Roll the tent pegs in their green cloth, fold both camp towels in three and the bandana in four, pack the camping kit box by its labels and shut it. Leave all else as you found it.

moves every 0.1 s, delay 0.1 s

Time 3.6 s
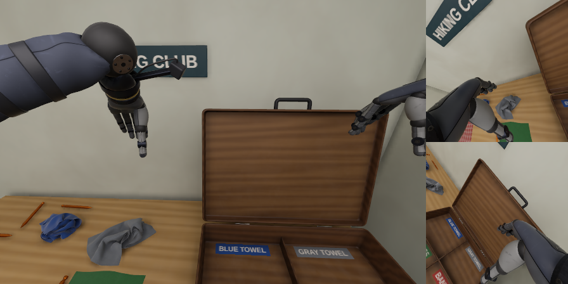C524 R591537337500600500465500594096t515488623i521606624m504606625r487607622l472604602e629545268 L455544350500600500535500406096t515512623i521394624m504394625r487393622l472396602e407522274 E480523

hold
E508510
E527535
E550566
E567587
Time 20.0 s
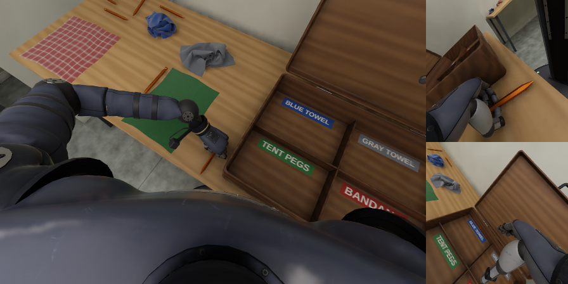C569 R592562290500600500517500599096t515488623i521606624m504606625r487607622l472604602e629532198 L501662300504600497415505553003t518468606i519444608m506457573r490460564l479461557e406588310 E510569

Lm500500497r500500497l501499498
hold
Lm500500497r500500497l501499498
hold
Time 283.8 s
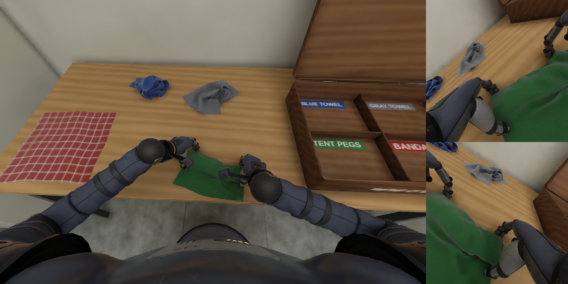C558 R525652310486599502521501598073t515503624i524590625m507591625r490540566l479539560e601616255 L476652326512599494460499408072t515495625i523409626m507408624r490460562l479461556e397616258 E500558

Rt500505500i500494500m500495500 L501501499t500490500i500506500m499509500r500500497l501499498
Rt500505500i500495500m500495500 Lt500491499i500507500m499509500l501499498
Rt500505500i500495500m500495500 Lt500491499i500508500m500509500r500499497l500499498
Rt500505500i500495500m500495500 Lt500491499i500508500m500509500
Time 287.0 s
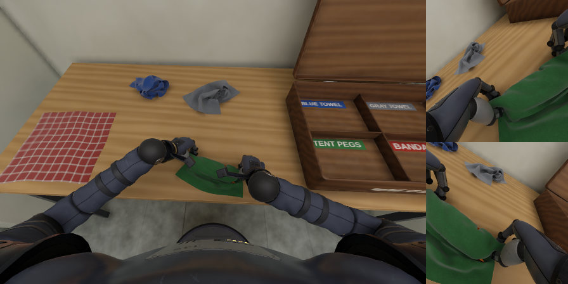C558 R524652310486599501521502598006t514534625i525550626m506560625r490540566l479539560e600617255 L477652325512599493460498408005t515463623i523440626m506444624r490457557l478458552e398616258 E500558

R499496500m500496500 L500497500t500498500
R499496500m500495500 L500496500
R500497500m500495500 L500496500
R500497500m500495500 L500497500t500498499m500501500r500501501
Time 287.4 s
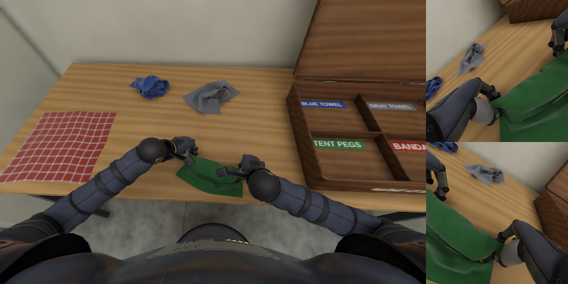C558 R523650310486599501521502598004t514534625i524549625m506556626r490540566l479539560e600617256 L477650325512599493460498408003t515462623i523443625m506445624r490457558l479459553e398616258 E500558

R500496500m500494499 L500496500l500500501
R500495500m500494499 L500494500
R500494500m500494499 L501493500
R499493500t501509498i498496499m500497499 L501494500i500501500
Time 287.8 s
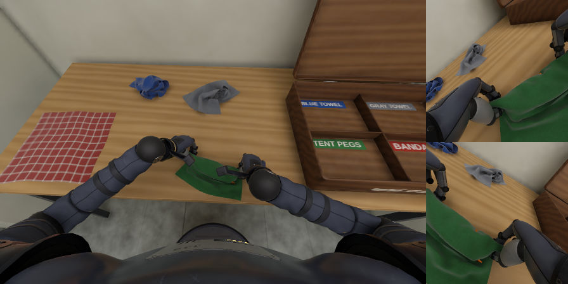C558 R523649310486599501521502598002t514533625i524549625m507551626r490540566l479539560e600617256 L477648325512599493460498408002t515461623i523443625m506445624r490458559l478459553e398616259 E500558

R499492500t502515496i498493497m499496497r500500497l500500498 L500494500
R500493500t502519495i497491497m499494496 L500493500t500499500
R500493500r500500497l501500497 L500493500
R500493500r500500497 L501493500
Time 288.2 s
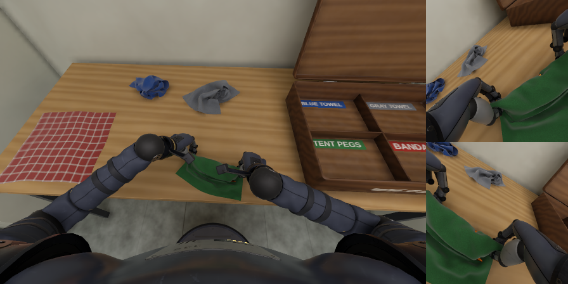C558 R523645310486599501521502598001t514535625i525549625m506551626r490540563l479539558e599617257 L477646325512599493460499408001t515461623i523444625m506445624r490458559l478459553e398616260 E500558

R500493500t502518494m499492496l501501497 L501493500m500501500
R499494500r500500497 L501493499
R499494500l500500498 L500494499i500501500
R500493500r499500497l500500498 L500493500
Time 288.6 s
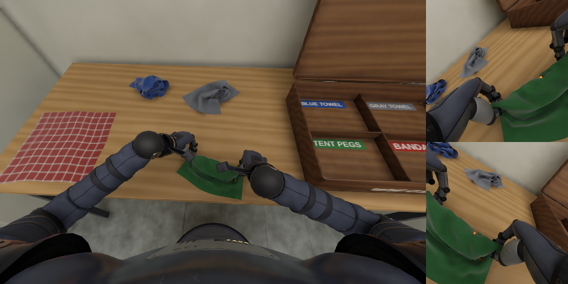C558 R523643310486599501521502598001t514535625i524549625m506551626r491540560l479540554e598617258 L478643325512599493460498408001t515461623i523444625m506446624r490458559l478459553e398615261 E500558

R500494500l500500498 L500494500t500498500
Rr500501498l500501498e500498504
R500499500 Lm500501500
Rl500501499 Li500502500
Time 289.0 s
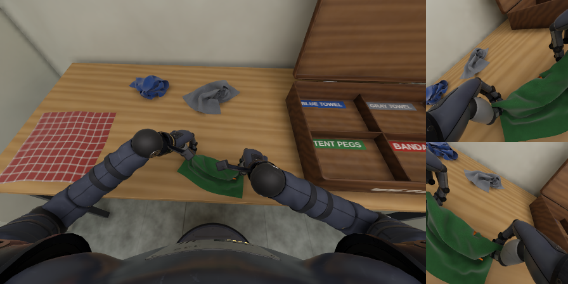C558 R523641310486599501521502598001t514535625i524549625m506551626r490541557l479540552e598617260 L478641325512599493460499408000t515460623i524444625m506446624r490458559l478459553e398615262 E500558

Rr499501499
Rl500501499 Lt500498499
Rr499501499 Lt500497499i499502499m500502499
Rr500502499
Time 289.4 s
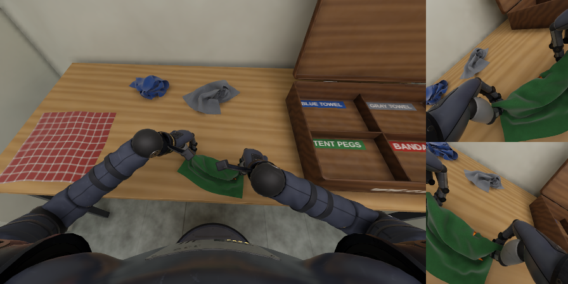C558 R523641310486599501521502598000t514535625i524549625m506551626r490542556l478542551e598617260 L478641325512599493460498408000t515460623i524444625m506446625r490458559l478459553e398615262 E500558

hold
R500499500 L500499500
R500496501 L500496501500499500500
R500493503500499500500 L500493501500498500500
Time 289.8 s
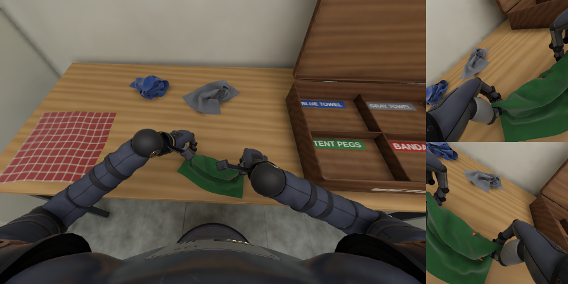C558 R523640310486599501521502598000t514535625i524549625m506551626r490543556l478542551e598617260 L478640325512599493461498408000t515460623i523444625m506447624r490458559l478459553e398615262 E500558

R500493503 L500493502
R500493503 L500493502500499500500
R500493503500499500500 L500493501500499500500
R500493503 L500492501500499500500
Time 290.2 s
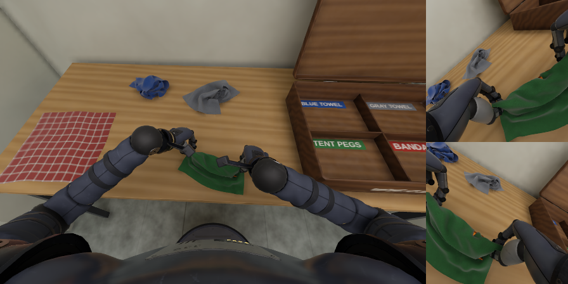C558 R523637311486599501519502598001t514535625i524549625m506551626r490543556l478542551e598616262 L477637326512599493463498407000t515460623i523444625m506447624r490458559l478459553e399615264 E500558

R501493504500499500500 L500492501500498500500
R500493503 L500493501
R500493503500499500500 L499494501500499500500
R500493504 L499493502500498500500
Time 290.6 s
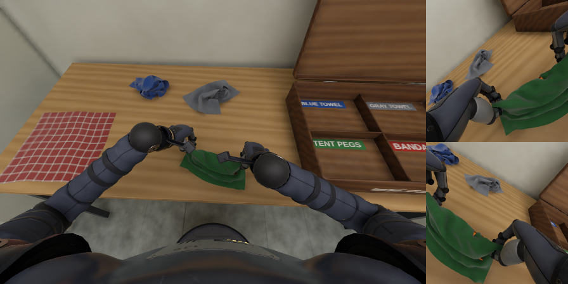C558 R523634313486599501518502598001t514535625i524549625m506551626r490543556l478542551e597616264 L477634327513599494465499406000t515460623i523444625m506447624r490458559l478459553e399615265 E500558

R501492506500498500500 L500493503500498500500
R501492508500497500500 L500492504500498500500
R501492510500497500500 L500492505500497500500
R501493510500498500500 L500492505500497500500
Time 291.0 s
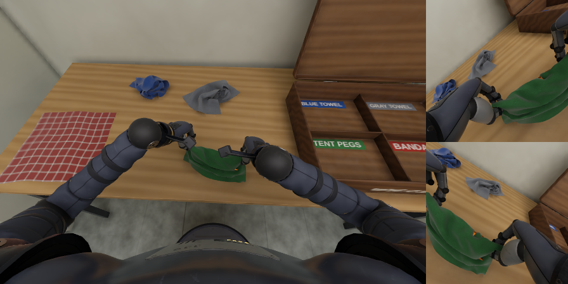C558 R523631316486599500514502599001t514535625i524549625m506551626r490543556l478542551e597614267 L477631328513599494468499405000t515460623i523444625m506447624r490458559l478459553e401615267 E500558

R501493509500498500500 L499493505
R500492509500497500500 L500493505500498500500
R501492509500497500500 L500492505500497500500
R501493509500497501500 L500492505500497500500
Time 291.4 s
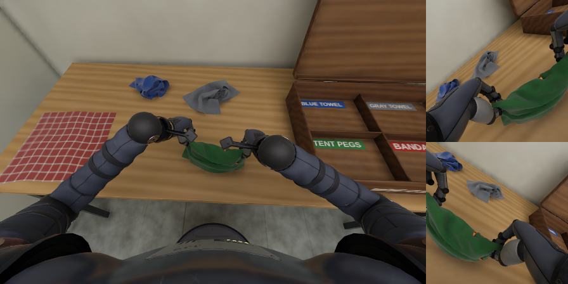C558 R524628320486599499511502599001t514535625i524549625m506551626r490543556l478542551e597613270 L477628331513599495472499404000t515460623i523444625m506447624r490458559l478459553e402614270 E500558

R501493510e503493508 L500493505500497500500
R501492510500498500500 L500493505500497500500
R501492509500497500500 L500492505500498500500
R501492509500497500500 L499492505500498500500
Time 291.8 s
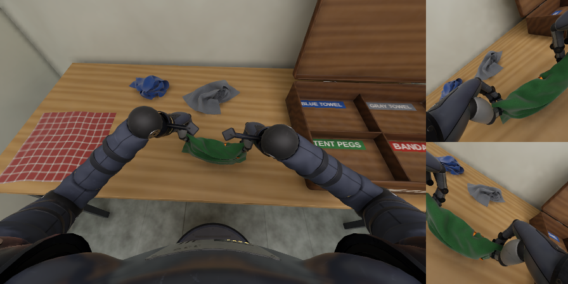C558 R524625324486599499507502600001t514535625i524549625m506551626r490543556l478542551e598610274 L477625333513599495476499403000t515460623i523444625m506447624r490458559l478459553e404614273 E500558

R501492509500497500500 L499493505500497500500
R500493508 L500493505
L500496502500499501500
R500499501
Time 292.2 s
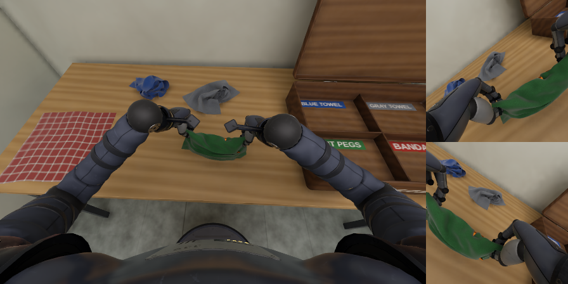C558 R524622328486599498504502600000t514535625i524549625m506551626r490543556l478542551e598609276 L477622335513599495479498402000t515460623i523444625m506447624r490458559l478459553e405613275 E500558

L500499500500500500500
L500499500
hold
hold
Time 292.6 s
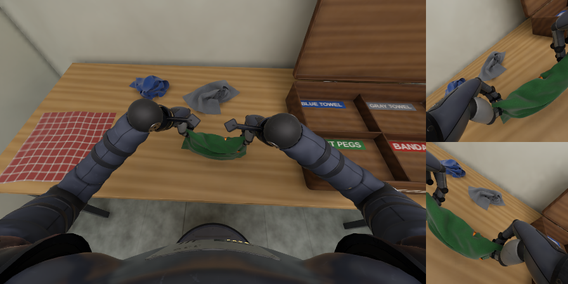C558 R524622328486599498504502600000t514535625i524549625m506551626r490543556l478542551e598609276 L477622335513599495479498402000t515460623i523444625m506447624r490458559l478459553e405613275 E500558

hold
hold
hold
hold
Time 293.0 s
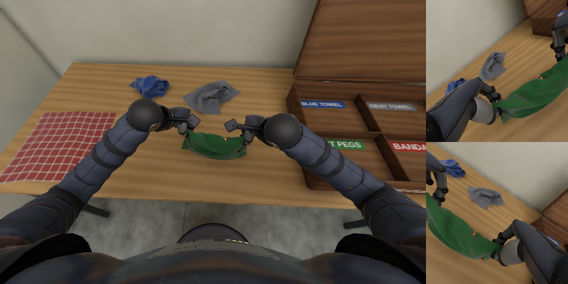C558 R524622328486599498504502600000t514535625i524549625m506551626r490543556l478542551e598609276 L477622335513599495479498402000t515460623i523444625m506447624r490458559l478459553e405613275 E500558

hold
hold
hold
R500500508496498500500 L501500506495499501500
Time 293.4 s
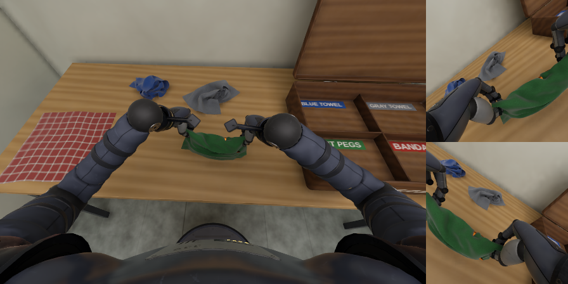C558 R524622328486599498504502600000t514535625i524549625m506551626r490543556l478542551e598609276 L477622335513599495479498402000t515460623i523444625m506447624r490458559l478459553e405613275 E500558

R501501516491497500500 L501501511491497501500
R501502519489497500500 L500502514489497502500
R501501519489498500500 L500502514489498502500
R501500518489498500500 L501500513489497502500
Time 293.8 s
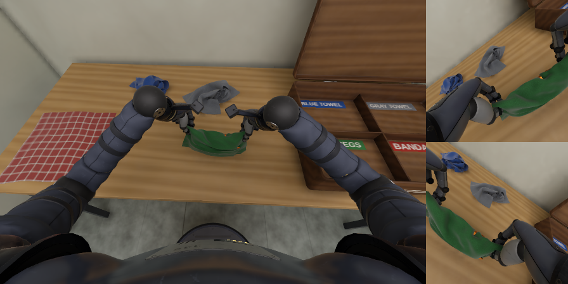C558 R525623334487598483500517599000t514534625i524549625m506551626r490543556l478542551e595607282 L477623339511597481482483403000t515460623i523444625m506447624r490458559l478459553e411611283 E500558

R501500517489497500500 L501500512489497502500
R501501517489497500500 L501501513490497502500
R501502518489497500500 L500502514490497502500
R500502518490497500500 L500502513489498501500e510489517
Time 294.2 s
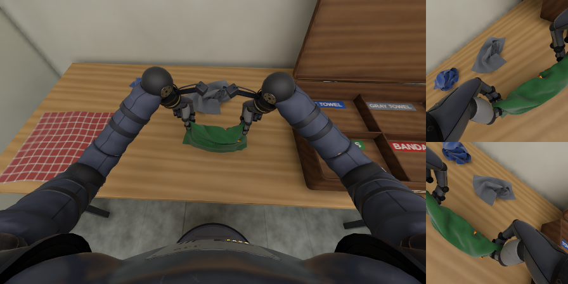C558 R525623342488593466496534594000t514534625i524549625m506551626r490543556l478542551e590603290 L477623345510593465488467407000t515460623i523444625m506447624r490458559l478459553e417608290 E500558

R500501517490498500500 L501501512489498501500e505485518
R500504513489499500500 L501504510490498502500e502483517
R501507509489500499500 L500507509490499502500e501483515
R500509507489500499500e494490511 L500509508489500501500e502484513
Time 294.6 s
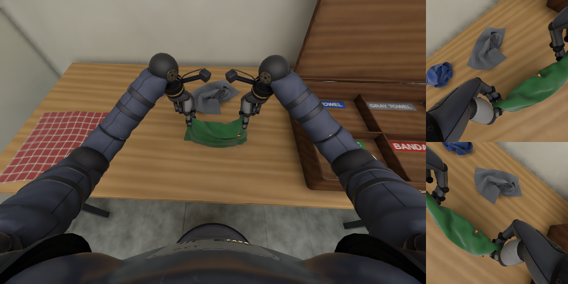C558 R525625347489586450494549587000t514534625i524549625m506551626r490543556l478542551e585600296 L478625349508586450491451413000t515460623i523444625m506447624r490458559l478459553e419601298 E500558

R500509507489500499500e497486513 L500509507489500501500t501496499i500503499e507488512
R500510507489500499500e493489512 L500510507489500501500t501494498m500503499r500499499l500500499
R500510507489500500500e489493510 L501509507489500501500t500496499m500502499r500499498l500499498
R500509507489500500500e489490511 L500509507489500502500t500497500i500502500m500501500l500500499
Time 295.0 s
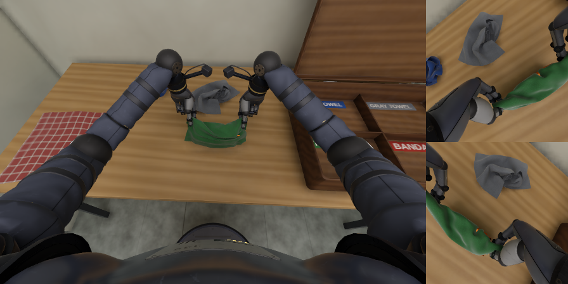C558 R525629349490576436495564577000t514534625i524549625m506551626r490543556l478542551e581595301 L478629352507576436491437423000t515460623i524445625m507447624r490458558l478459552e423596303 E500558

R500508507490500499500e491487512 L500509507490500501500r499500500
R501505504494500499500e495491508 L500505504494500501500i499502499m499502500r500500501l501500501
L500501501t500496499i499503499m499503499l501500501
hold
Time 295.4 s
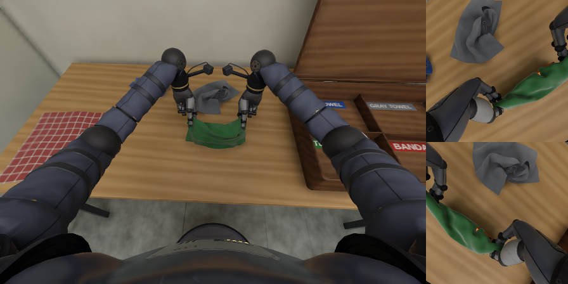C558 R525631351491570429495571570000t514534625i524549625m506551626r490543556l478542551e579592304 L478631353506570429492429430000t515460624i523444625m506447625r490458558l479459553e428594305 E500558

hold
hold
hold
R500500501
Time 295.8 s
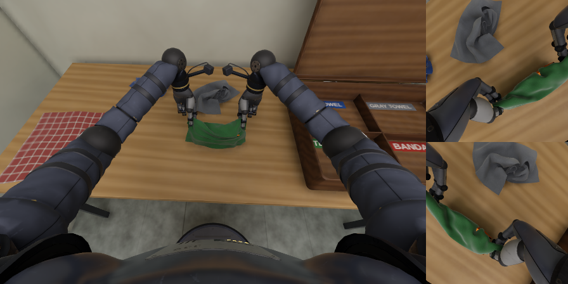C558 R525631351491570429495571570000t514534625i524549625m506551626r490543556l478542551e579592304 L478631353506570429492429430000t515460624i523445626m506447625r490458558l479459553e427594305 E500558

R500500501
hold
hold
R500504501 L500504501
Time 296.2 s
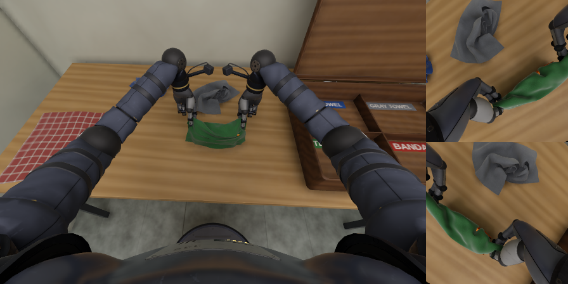C558 R525631351491570429495571570000t514534625i524549625m506551626r490543556l478542551e579592305 L478631353506570429492429430000t515460624i523445626m506447625r490458558l479459553e427594306 E500558

R501508502 L500508502e498498501
R501510502 L500510503e497496502
R500509502 L500509502t501495498i500504499m500503499e498497501
R500507497 L500507497
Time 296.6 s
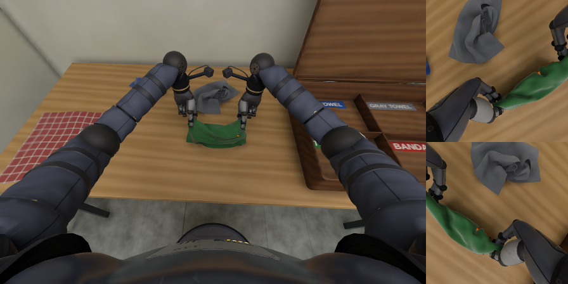C558 R525635352491570429495571570000t514534625i524549625m506551626r490543556l478542551e578593304 L478635354506570429493429430000t515460624i524445626m506447625r490458558l479459553e427593306 E500558

R500504492 L499504492i499503499
R500503489 L499503490
R499503489 L500503489
R499503490 L500503489t500495499
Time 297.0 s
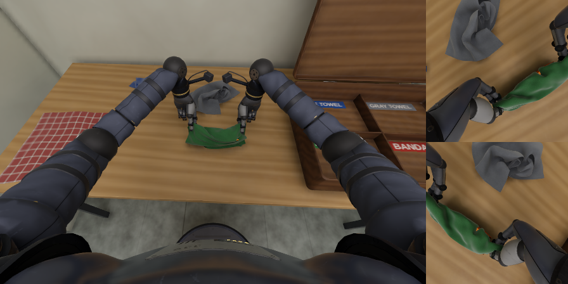C558 R525637349491570429495571571000t514534625i524549625m506551626r490543556l478542551e580595302 L477637350506570429493429430000t515461624i523445626m506447625r490458558l479459553e425596304 E500558

R500503490 L499503490
R500503489 L499503490
R500503490 L500503489
R499503490 L500503489i500504499
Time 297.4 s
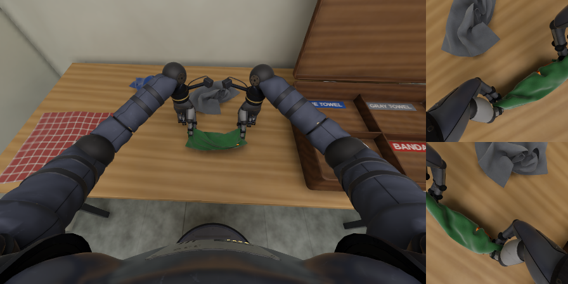C558 R525639344491570429495571571000t514534625i524549625m506551626r490543556l478542551e582597299 L477639346506570429493429430000t515460624i523445626m506447625r490458558l479459553e422598301 E500558

R499503490 L499504490
R500503490 L499503491m500503499
R500503490501500500500 L500503490
R500503490 L500503490501500499500
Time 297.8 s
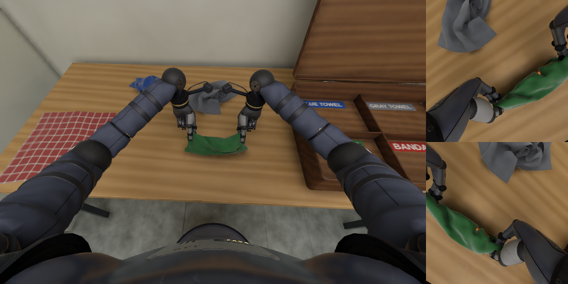C558 R525640340491571430495570571000t514534625i524549625m506551626r490543556l478542551e584600297 L477640341506570429493429430000t515461624i524445626m506447625r490458558l479459553e420601298 E500558

R500502490 L500502490t500494498
R499503490501500500500 L499502490501500500500
R499503490 L499503491501500500500
R500502491501500500500 L500503491501500500500
